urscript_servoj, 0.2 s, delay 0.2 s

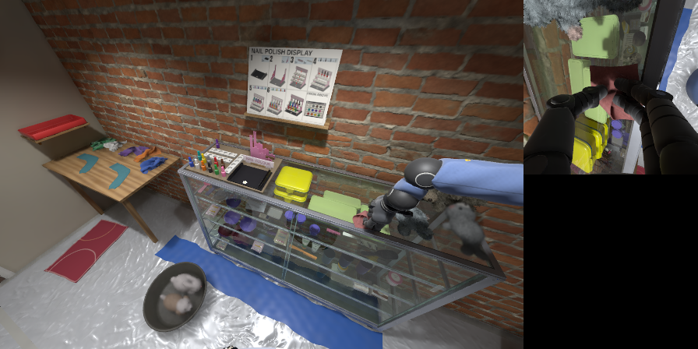R joints 109 74 -126 131 -67 -31 -15, 601 -487 1126, 38 -16 -91, -83 37 -41, 9, tips 0 -17 176, 15 15 178, -15 14 178. Torso joints 946. Base. Head 0 40. Camera 136 -11 1771, 76 0 -65, 0 -100 -1
servoj([1.8966, 1.3002, -2.1922, 2.2833, -1.1751, -0.5462, -0.2534])
rq_move(240)
set_thumb([0.000, -0.017, 0.176])
set_index([0.015, 0.015, 0.178])
set_middle([-0.015, 0.014, 0.178])
set_torso([0.946])
set_base([0.000, 0.000, 0.0000])
set_head([-0.0005, 0.7013])

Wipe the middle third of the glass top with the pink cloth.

servoj([1.8273, 1.0544, -2.1445, 2.2686, -1.2259, -0.5432, 0.0034])
rq_move(224)
set_thumb([0.000, -0.017, 0.177])
set_index([0.015, 0.022, 0.180])
set_middle([-0.015, 0.027, 0.181])
set_base([0.000, 0.000, -0.0020])
set_head([0.0016, 0.7007])
